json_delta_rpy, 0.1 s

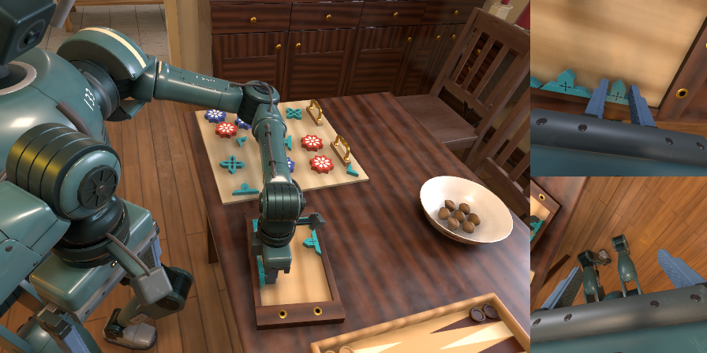R 310 -201 290, 0 0 -100, -18 -98 0, 110. L 448 60 32, 0 0 -100, 37 -93 0, 31. Base. Camera 495 -372 701, -13 72 -68, 97 25 8

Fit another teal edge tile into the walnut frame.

{"left": {"position": {"x": -0.4, "y": 0.3, "z": 5.6}}}
